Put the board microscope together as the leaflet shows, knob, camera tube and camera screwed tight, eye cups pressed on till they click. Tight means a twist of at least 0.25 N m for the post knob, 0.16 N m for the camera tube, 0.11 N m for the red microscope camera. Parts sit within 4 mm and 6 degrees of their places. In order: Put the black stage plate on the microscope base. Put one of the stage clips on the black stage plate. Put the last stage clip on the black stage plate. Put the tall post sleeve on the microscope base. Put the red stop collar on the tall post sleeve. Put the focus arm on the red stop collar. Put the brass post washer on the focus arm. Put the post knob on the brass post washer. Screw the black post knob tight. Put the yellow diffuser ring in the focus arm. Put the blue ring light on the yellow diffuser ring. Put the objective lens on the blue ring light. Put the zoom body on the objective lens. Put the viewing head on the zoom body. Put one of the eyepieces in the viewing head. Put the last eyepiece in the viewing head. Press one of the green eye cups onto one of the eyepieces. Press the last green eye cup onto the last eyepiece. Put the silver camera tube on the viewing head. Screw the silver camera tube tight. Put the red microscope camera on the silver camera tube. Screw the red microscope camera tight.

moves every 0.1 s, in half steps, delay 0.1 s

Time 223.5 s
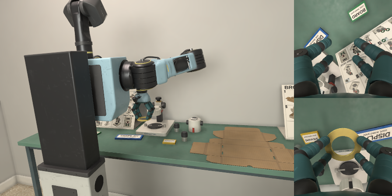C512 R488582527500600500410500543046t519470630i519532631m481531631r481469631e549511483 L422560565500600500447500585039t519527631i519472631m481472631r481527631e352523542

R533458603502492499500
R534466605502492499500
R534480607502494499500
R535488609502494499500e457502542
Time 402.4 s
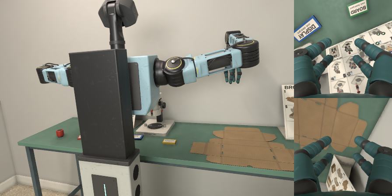C512 R609542527500600500505500600040t519472631i519528631m481528631r481472631e593507454 L421564572501600501429500570040t519528631i519472631m481472631r481528631e356518532

L375556491501486502500
L375556491501486502500t500502500i500497500m500498500r500503500
L377556490501486502500t500502500m500498500e475506413
Re501504502 L377556490501486502500t500503500i500497500m500497500r500503500e483506423
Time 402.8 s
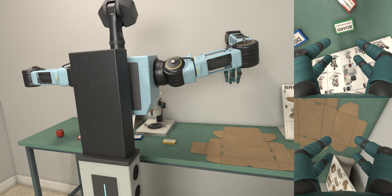C512 R609542527500600500505500600040t519472631i519528631m481528631r481472631e593507454 L399575571501600500423500564044t519530631i519470631m481470631r481530631e348520514

L377556492501488502500t500502500e490506432
L377554492501488502500t500502500i500498500m500497500r500502500
L375556493501488502500m500498500
L377556492501486502500t500502500i500498500m500498500r500502500
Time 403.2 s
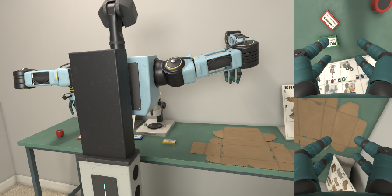C512 R609542527500600500505500600040t519472631i519528631m481528631r481472631e593508454 L378585570501600500418501558049t519533631i519468631m481468631r481532631e345521501

L377556492501486502500
Re500500500 L384552492501486502500t500502500i500498500m500498500r500502500e499504485
L401542493501490502500
L427532495501492502500
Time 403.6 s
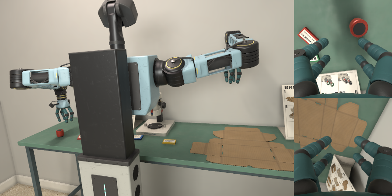C512 R609542527500600500505500600040t519472631i519528631m481528631r481472631e593508454 L356595569501600500414501551052t519534631i519466631m481466631r481534631e345520496

L456518496
hold
hold
hold
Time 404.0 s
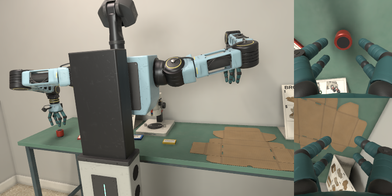C512 R609542527500600500505500600040t519472631i519528631m481528631r481472631e593508455 L346599568501600500412501548053t519535631i519465631m481465631r481535631e345520495

hold
hold
L502500499
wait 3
L502516499
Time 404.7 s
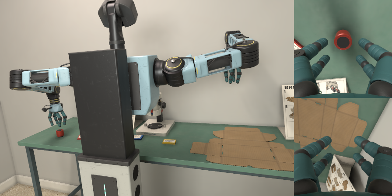C512 R609542527500600500505500600040t519472631i519528631m481528631r481472631e593508455 L346599568500600500412500548053t519535631i519465631m481465631r481535631e345520496

L502536499
L500552500
L500556500
L499548498
